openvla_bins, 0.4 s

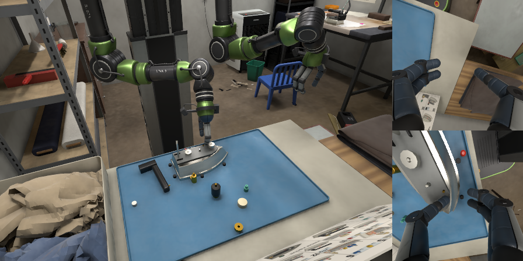R 36 24 872, 4 81 59, -11 -58 81, 33, tips 0 -24 145, 12 26 146, -12 26 146. L 402 -154 860, 4 81 59, 84 -35 41, 60, tips 0 39 137, 12 -38 138, -12 -38 138. Base. Camera 1419, -4 -81 -59

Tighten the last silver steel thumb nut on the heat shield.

135 127 130 128 128 128 72 128 126 128 128 128 128 128 128 128 128 128 128 128 128 128 121 128 128 128 128 128 128 128 128 128 128 128 128
